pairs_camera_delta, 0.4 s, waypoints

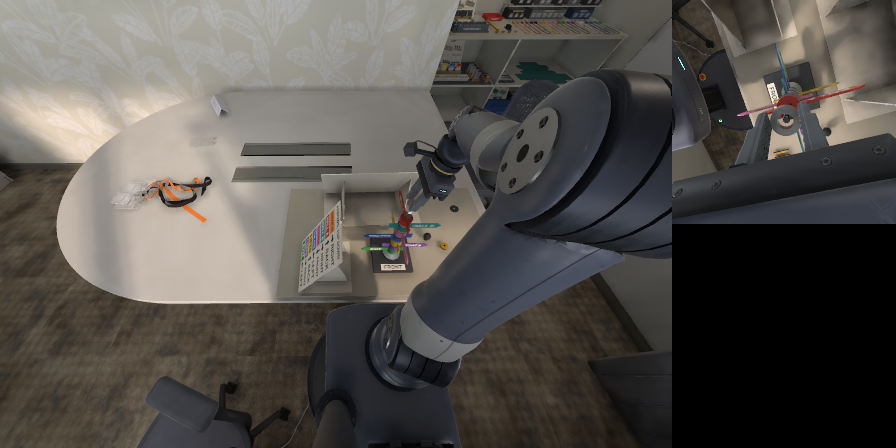R 210 -62 611, -24 54 80, 0 -83 56, 32. Base. Head 0 56. Camera 818, 0 -56 -83

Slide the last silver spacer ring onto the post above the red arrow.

position x=+1 y=+2 z=+3 rotation rx=+0.0 ry=-0.3 rz=+0.2 grip=-32 | base forward=+0 left=+0 turn_left=+0.0
